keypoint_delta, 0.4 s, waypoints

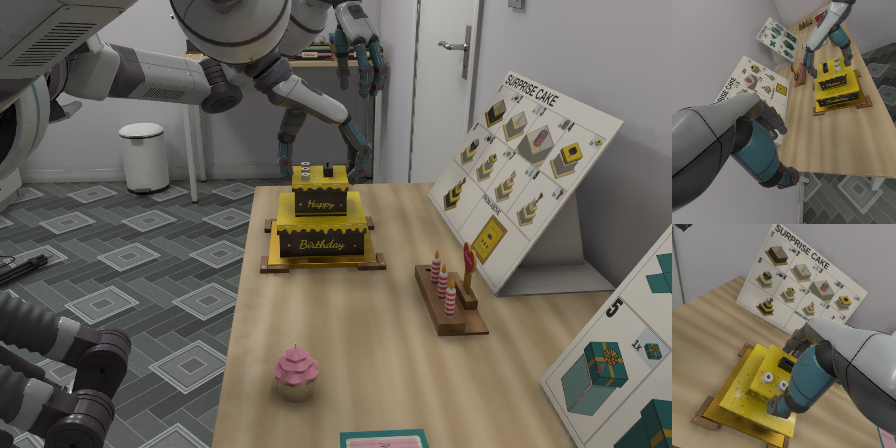R -27 321 953, -1 100 2, 100 0 5, 87, tips 22 4 153, 30 112 155, 6 112 154. L 42 235 1272, 0 100 0, -51 0 86, 68, tips 22 -14 153, 30 -102 155, 6 -102 154. Base. Camera 1239, 0 40 92, 100 0 0

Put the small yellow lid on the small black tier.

R501505500515500501485500499t500514500i499492501m500494500 L500500500498500504502501496t500500500i500500500m500500500 B500500500
